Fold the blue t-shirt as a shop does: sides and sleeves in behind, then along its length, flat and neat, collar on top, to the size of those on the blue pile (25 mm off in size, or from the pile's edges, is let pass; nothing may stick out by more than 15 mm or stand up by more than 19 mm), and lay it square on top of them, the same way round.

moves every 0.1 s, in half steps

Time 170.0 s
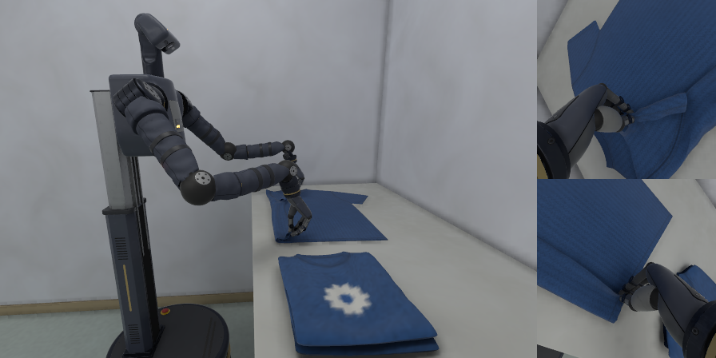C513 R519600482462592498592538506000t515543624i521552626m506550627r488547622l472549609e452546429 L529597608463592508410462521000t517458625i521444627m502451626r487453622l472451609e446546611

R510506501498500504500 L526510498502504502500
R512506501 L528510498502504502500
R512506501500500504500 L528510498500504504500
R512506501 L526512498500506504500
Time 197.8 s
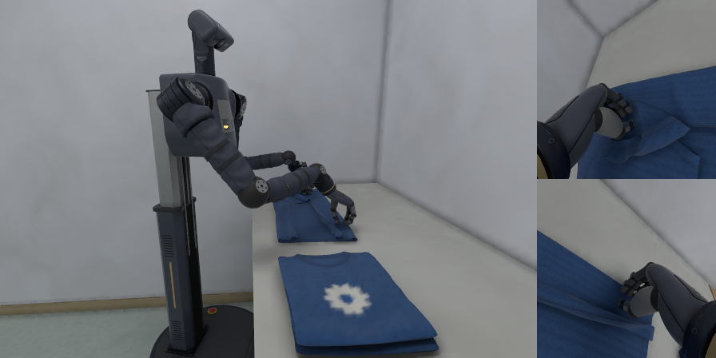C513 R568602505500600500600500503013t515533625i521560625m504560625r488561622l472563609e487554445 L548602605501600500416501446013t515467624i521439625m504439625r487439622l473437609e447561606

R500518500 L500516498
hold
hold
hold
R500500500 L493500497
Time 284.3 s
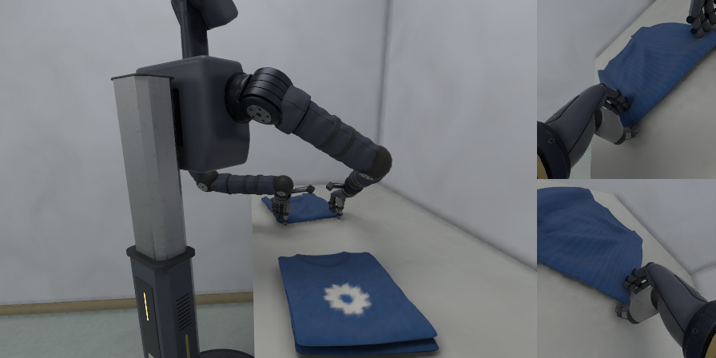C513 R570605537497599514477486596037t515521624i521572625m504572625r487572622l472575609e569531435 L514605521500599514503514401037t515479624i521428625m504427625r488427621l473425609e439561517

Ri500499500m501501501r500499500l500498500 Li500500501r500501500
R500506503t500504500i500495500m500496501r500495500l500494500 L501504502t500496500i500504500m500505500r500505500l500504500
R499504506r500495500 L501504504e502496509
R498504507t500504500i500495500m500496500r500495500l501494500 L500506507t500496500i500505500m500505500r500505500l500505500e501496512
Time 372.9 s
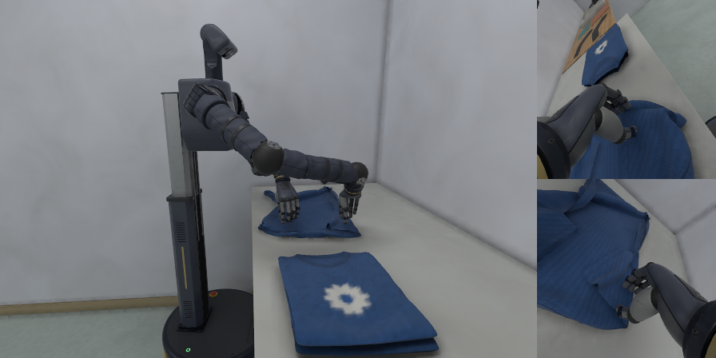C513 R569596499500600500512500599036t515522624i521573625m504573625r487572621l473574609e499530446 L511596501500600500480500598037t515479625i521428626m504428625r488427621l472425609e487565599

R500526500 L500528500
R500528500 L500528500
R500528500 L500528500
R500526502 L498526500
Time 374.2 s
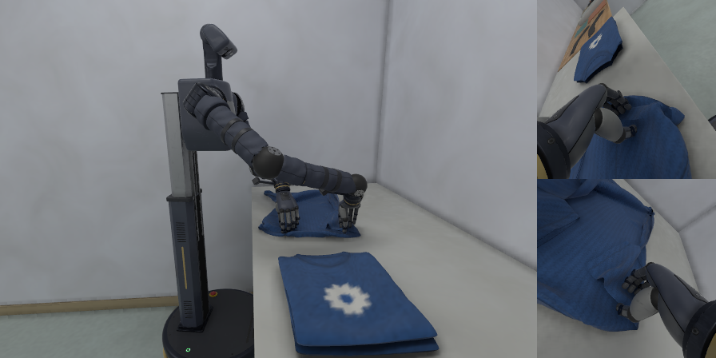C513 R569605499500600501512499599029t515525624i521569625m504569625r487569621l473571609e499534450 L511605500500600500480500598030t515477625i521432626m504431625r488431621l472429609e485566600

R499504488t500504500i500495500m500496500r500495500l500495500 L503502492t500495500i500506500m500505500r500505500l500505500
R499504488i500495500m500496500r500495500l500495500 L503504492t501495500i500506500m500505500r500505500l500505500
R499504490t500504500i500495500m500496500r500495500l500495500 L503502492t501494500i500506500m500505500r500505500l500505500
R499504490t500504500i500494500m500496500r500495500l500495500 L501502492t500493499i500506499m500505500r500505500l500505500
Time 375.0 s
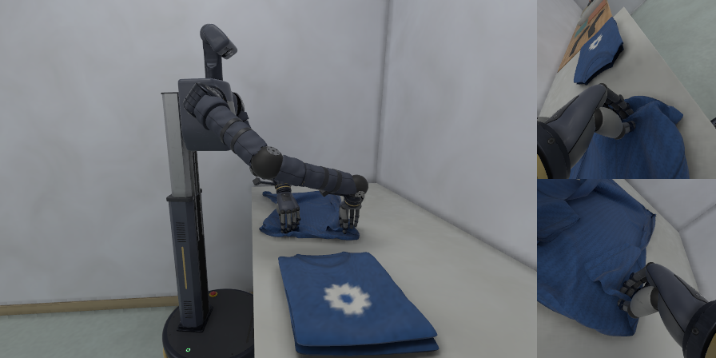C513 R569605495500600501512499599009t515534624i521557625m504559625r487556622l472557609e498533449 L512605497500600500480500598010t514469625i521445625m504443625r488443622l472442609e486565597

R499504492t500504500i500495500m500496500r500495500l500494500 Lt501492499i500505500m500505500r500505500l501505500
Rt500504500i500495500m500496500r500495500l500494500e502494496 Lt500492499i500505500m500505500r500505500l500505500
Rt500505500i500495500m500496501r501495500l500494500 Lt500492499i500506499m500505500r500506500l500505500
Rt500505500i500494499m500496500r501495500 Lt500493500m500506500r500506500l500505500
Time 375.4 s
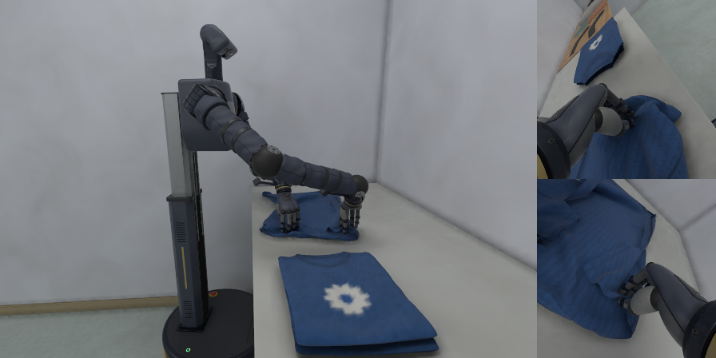C513 R569605495500600501512499599003t515536625i521553626m504555626r487550622l472550610e498533448 L512605497500600500480500598001t514465625i522450626m504448626r487450622l472449609e486565596

Rt500507500i500493499m500495500 Lt501496499i500502499m500502499
Rt500504499m500494499 Lt502481493i498510496m501506497
Ri499498499m500494499 Lt504466485i497517492m501510495
Rt501521493i498490496m501495497 Lt506457478i497522489m501512494
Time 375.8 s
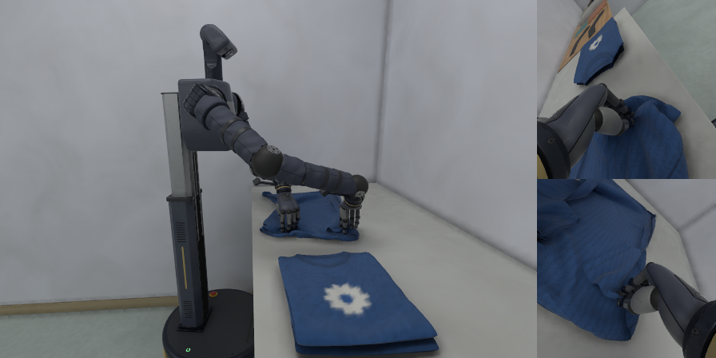C513 R569605495500600501512499599002t515534626i521550625m504551626r488547622l472549610e498533448 L512605497500600500480500598000t514463625i522451625m504451625r488453622l472451609e486565596

Rt503536485i498484493m501492495
Rt505546477i497479490m501489494
Ri498478489
R500502498498500500500 L500500500
R500494498496500500500 L502490500498498498500
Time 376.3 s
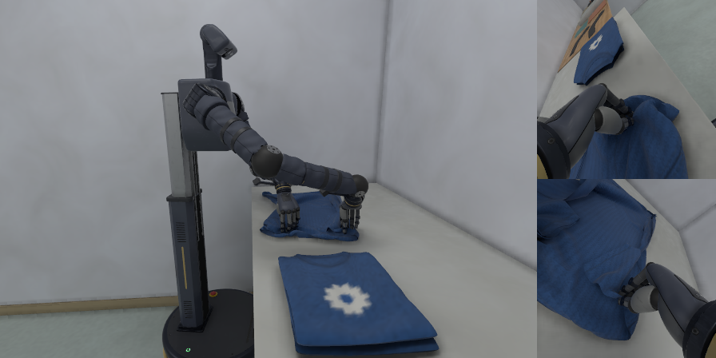C513 R569605495500600500512500599000t515537626i522551626m503553626r488547622l472549610e498532448 L512605497500600500480500598000t514462625i522450626m502452625r488453622l472451609e486565596

R500484498494500500500 L502480498494496499500
R502474496492502501500 L504472496492496499500
R502468496490502501500 L504468496490496497500
R504464496490502501500 L504464496490494497500
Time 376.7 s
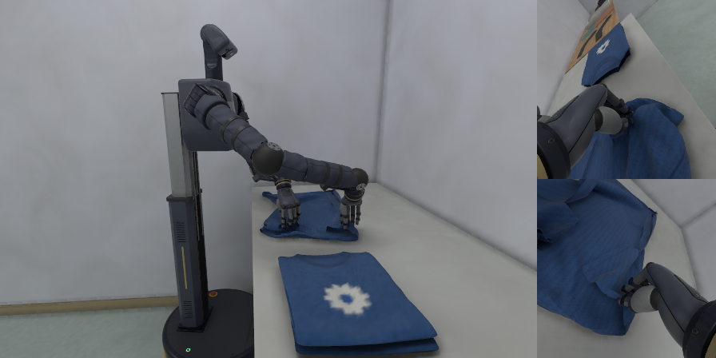C513 R569600494500600494513506599000t515537626i522551626m503553626r488547622l472549610e499529446 L513600496502600494477506597000t514461625i522450626m502452625r488453622l472451609e485566598

R506464496488504503500 L502464496490494497500
R505466494486504503500 L503464492488494497500
R507466491486502503500 L505466490486494497500
R509466491486502501500 L505468488486494497500
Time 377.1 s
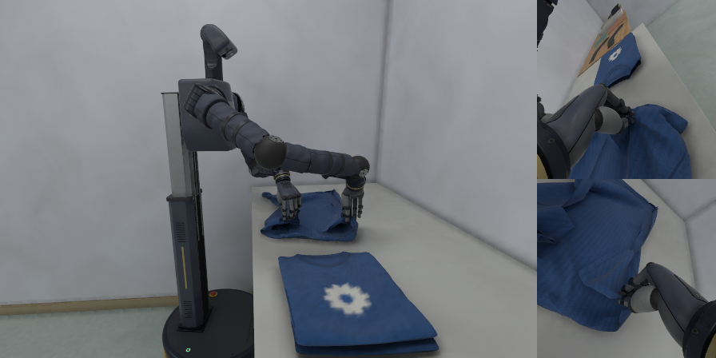C513 R570593492497599485515515598000t515537626i522551626m503553626r488547622l472549610e501525445 L514592494504599485473515595000t514461625i522450626m502452625r488453622l472451609e484566598

R511468491486502501500 L505470488486494495500
R511470491486502503500 L505470486486494495500
R500500500500500500500 L500500500500500500500
hold
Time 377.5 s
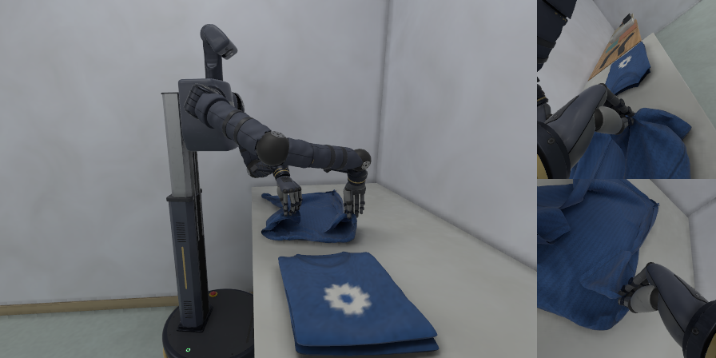C513 R571589491497598480515520597000t515537626i522551626m503553626r488547622l472549610e502522445 L515587492507597479471522593000t514461625i522450626m502452625r488453622l472451609e483567598

hold
hold
hold
hold
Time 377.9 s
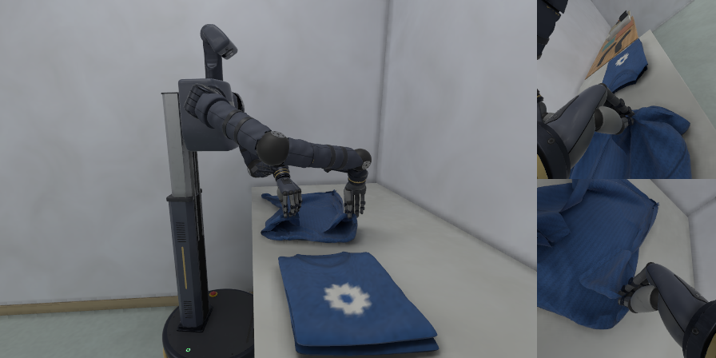C513 R571589491497598480515520597000t515537626i522551626m503553626r488547622l472549610e502522445 L514589492506598480471521593000t514461625i522450626m502452625r488453622l472451609e483567598

hold
hold
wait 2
R500492500 L500488500
R500482498 L500478500
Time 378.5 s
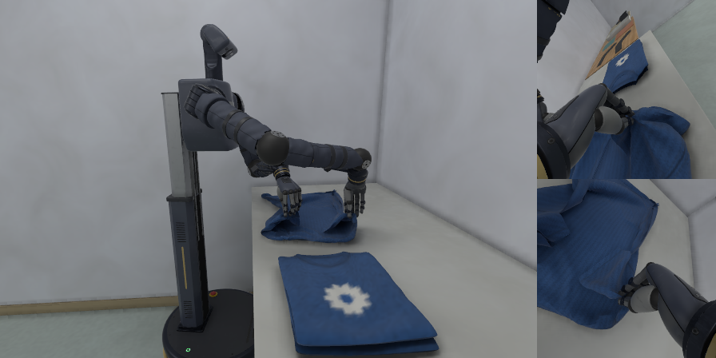C513 R571588491497598480515520597000t515537626i522551626m503553626r488547622l472549610e502522445 L515587492506598480471521593000t514461625i522450626m502452625r488453622l472451609e483567598

R500476498 L500468500
R500474496 L502464500
R500470496502500500500 L502458500500498500500
R500466498 L502456500m503510495e526488494
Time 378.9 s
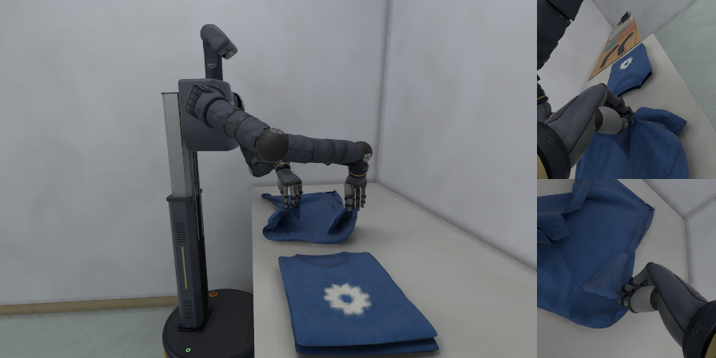C513 R571582490497598481515519597000t515537626i522551626m503553626r488547622l472549610e502520443 L515579492507598480470521593000t514461625i522450626m502452625r488453622l472451609e485566596

R500464496 L502452500e542482499
R502464496 L502450500e540480495
R502464496502500500500 L502450500e540478493
R500462496 L500450500e546474496
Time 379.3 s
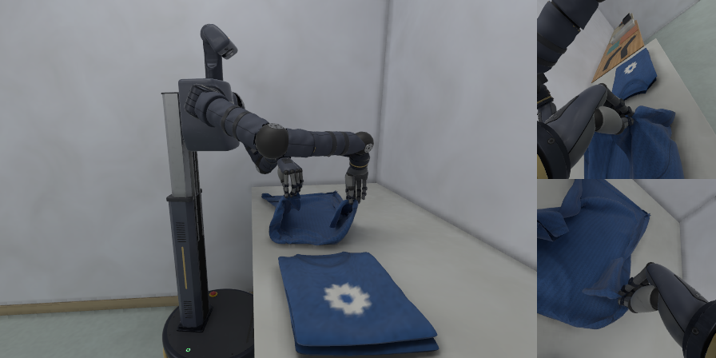C513 R571574489498598482515518597000t515537626i522551626m503553626r488547622l472549610e501517441 L515568492507598480470521593000t514461625i522450626m502452625r488453622l472451609e493562596

R498464496 L502452500500498500500e552470498
R500466496500498502500 L502454500e550468498
R502470498502498502500 L502458500e538472493
R502472498 L502462500e534474493
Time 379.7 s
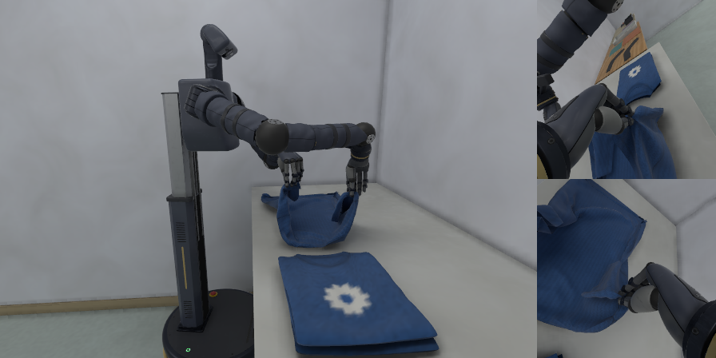C513 R572567488497598483514517597000t515537626i522551626m503553626r488547622l472549610e502514440 L516559492507598480469521593000t514461625i522450626m502452625r488453622l472451609e503555595

R498476498 L502466500e532474495
R500480498 L500472500e526476498
R500488500 L500484500e514486499
R500496500
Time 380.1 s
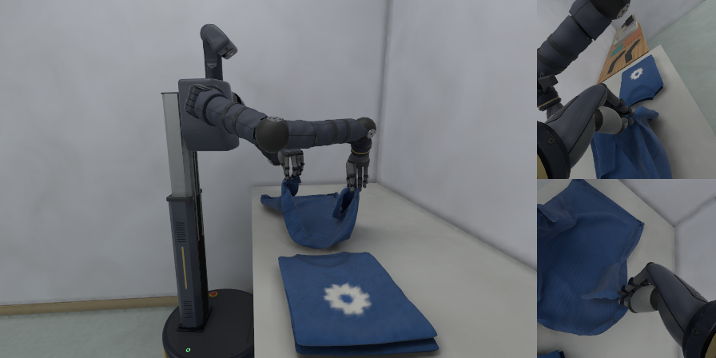C513 R571564488497598483514517597000t515537626i522551626m503553626r488547622l472549610e502512439 L516554492507598480469521593000t514461625i522450626m502452625r488453622l472451609e509551594

hold
hold
hold
hold
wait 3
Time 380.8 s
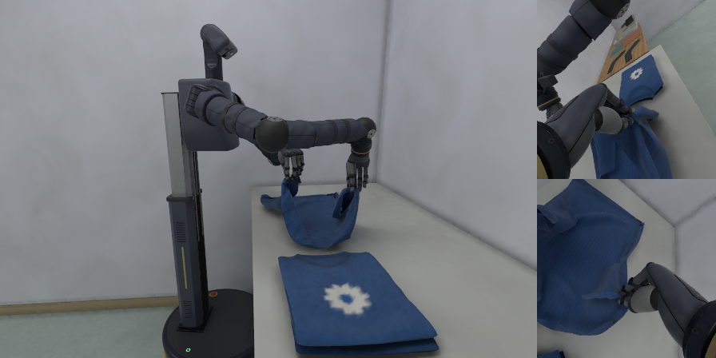C513 R571564488497598483514517597000t515537626i522551626m503553626r488547622l472549610e502512439 L516554492507598480469521593000t514461625i522450626m502452625r488453622l472451609e509551594

R508494503500502500500 L498494502
R517488507502502498500 L496486504
R523482508502504498500 L497480508
R525482510502504500500 L499478508
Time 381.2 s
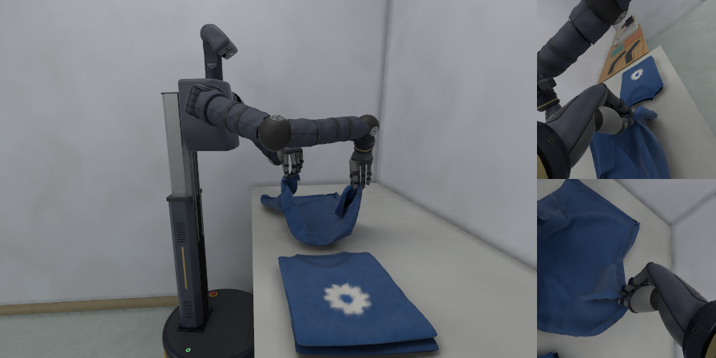C513 R575562489498599484516516597000t515537626i522551626m503553626r488547622l472549610e504512441 L515552493507598480469521593000t514461625i522450626m502452625r488453622l472451609e509550594

R529478512502504500500 L499476508
R533476511504504500500 L495474510
R535474511504506498500 L495472510e522480502
R537474513504506498500 L495470510e535468507
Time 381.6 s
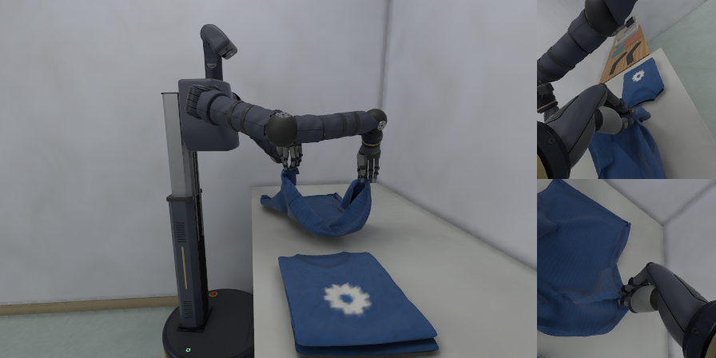C513 R582556492498599487520513597000t515537626i522551626m503553626r488547622l472549610e508510446 L515545495507598480469521593000t514461625i522450626m502452625r488453622l472451609e512548594

R537474515504506498500 L495470510e529472506
R537474515502506500500 L495472512
R535474513502506500500 L497472512
R533476511504506498500 L495472510
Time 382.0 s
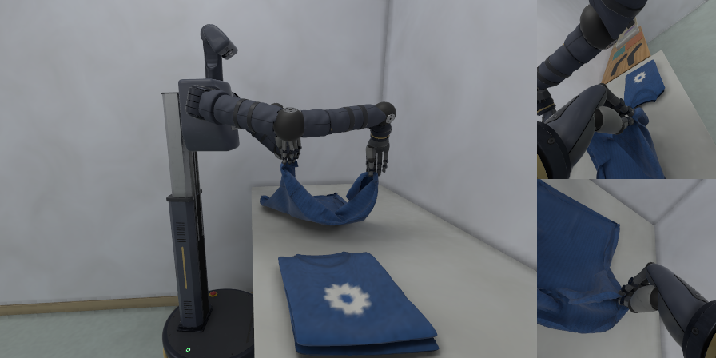C513 R590551495497599489525511596000t515537626i522551626m503553626r488547622l472549610e514507452 L514539498507598480469521593000t514461625i522450626m502452625r488453622l472451609e516543595

R531478509 L495474508
R527480510502504498500 L497476506
R525482510502504500500 L497482506
R519486508502504500500 L497484506
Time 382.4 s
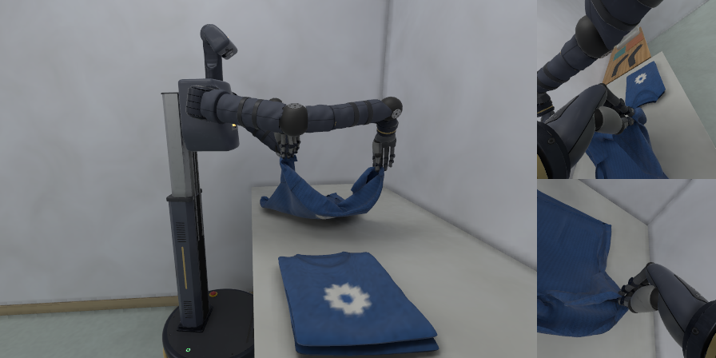C513 R596547497497600492528509596000t515537626i522551626m503553626r488547622l472549610e518504459 L513535499507598480469521593000t514461625i522450626m502452625r488453622l472451609e518541594

R510492505
hold
hold
hold
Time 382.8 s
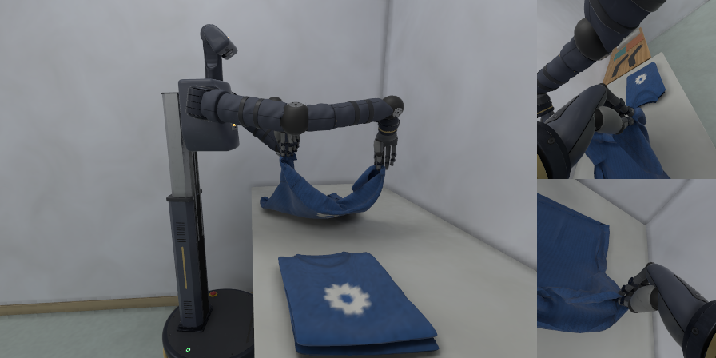C513 R597546497497600492528509595000t515537626i522551626m503553626r488547622l472549610e519503460 L513534499507598480469521593000t514461625i522450626m502452625r488453622l472451609e518541594

hold
hold
hold
hold
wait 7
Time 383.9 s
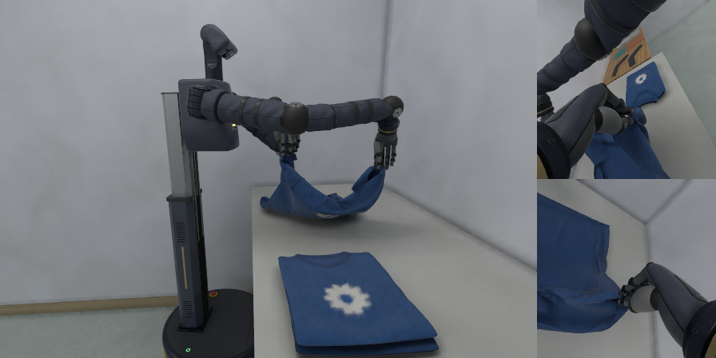C513 R597547497497600492528509595000t515537626i522551626m503553626r488547622l472549610e519503460 L513534499507598480469521593000t514461625i522449626m502452625r488453622l472451609e518541594

R500498498508500497500
R498496496516502495500 L496498500
R498498494521502492500 L494498499e504494500
R496498496525502492500 L492500499e508488503
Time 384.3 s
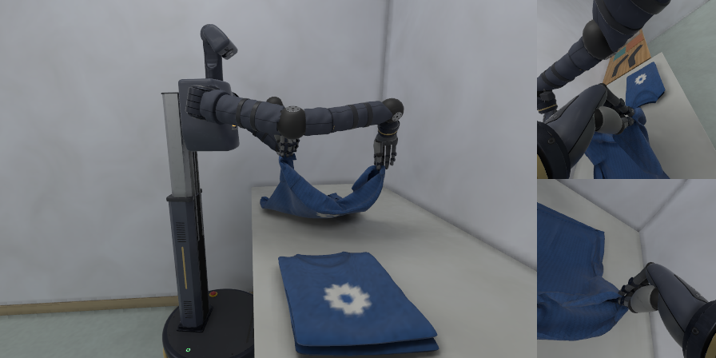C513 R597546497502600504529496596000t515537626i522551626m503553626r488547622l472549610e516506457 L512534499507598480469521593000t514461625i522449626m502452625r488453622l472451609e518541593

R496496494529502492500 L492500501e513484507
R496496496531502489500 L492500501e512486505
R496498496533504489500e474532472 L492500501e506492501
R496498494535504489500 L492500499
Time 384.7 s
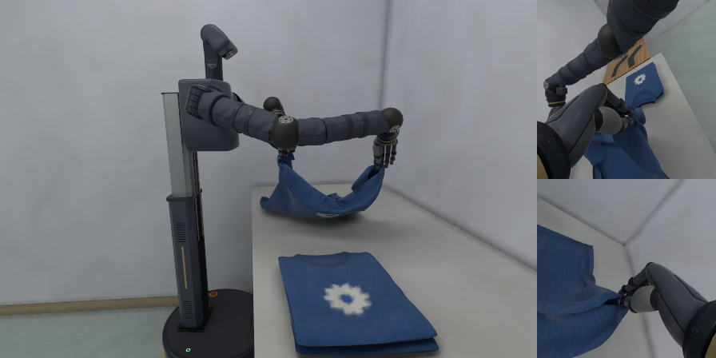C513 R596545497510596527530471591000t515537626i522551626m503553627r488547622l472549610e511512451 L511534499507598480469521593000t514461625i522449626m502452625r488453622l472451609e521538594

R496498494535504489500 L490500499
R496498494533502489500 L490500499
R496498496529502490500 L492498501t507461479
R498500496527504492500 L494498500
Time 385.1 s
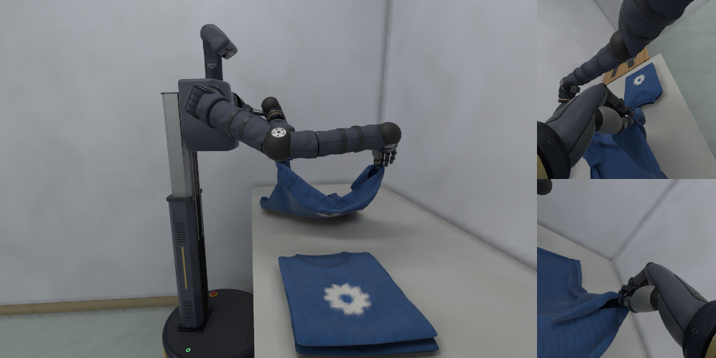C513 R596544497518586548529448581000t515538626i522551626m503553626r488547622l472549610e506520448 L509534499507598480469521593000t514460625i522449626m502452625r488453622l472451609e520538594

R498500498523502492500 L494500500
R498500498520502494500 L494500500
hold
R498500500504500500500
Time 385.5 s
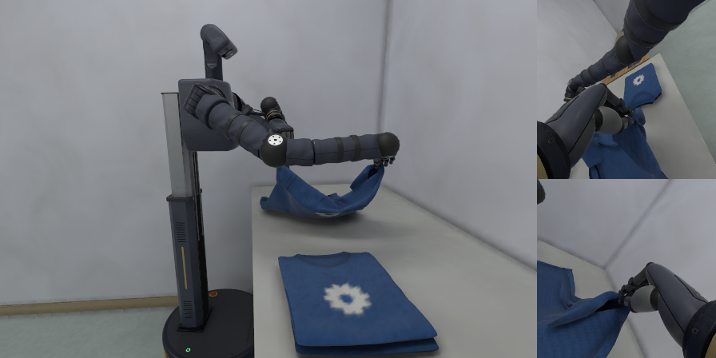C513 R596544496522579557528439574000t515538626i522551626m503553627r488547622l472549610e504525448 L508534499507598480469521593000t514460625i522449626m502452625r488453622l472451609e520538593

hold
hold
hold
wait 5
R500492500494498500500 L498494500500498500500e508490499
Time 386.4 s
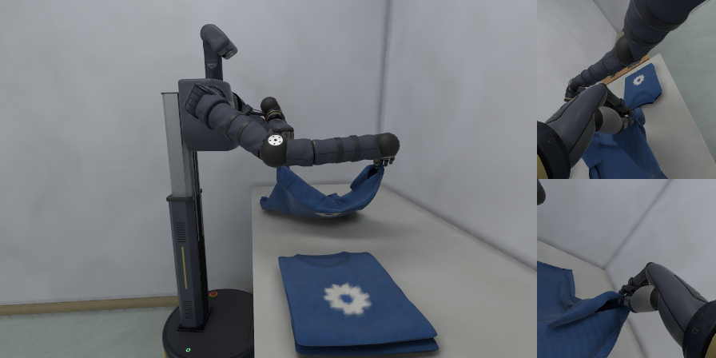C513 R596544497521579558528438574000t515538626i522551626m503553627r488547622l472549610e504525449 L508534499507598480469521593000t514460625i522449626m502452625r488453622l472451609e520538593

R500486500490498503500 L498488498e514480499
R502480500486496503500 L496482498498498500500e516476499
R500478500484494503500 L494480499498498500500e516474497
R500476500482494505500 L494478499498498500500e518472495
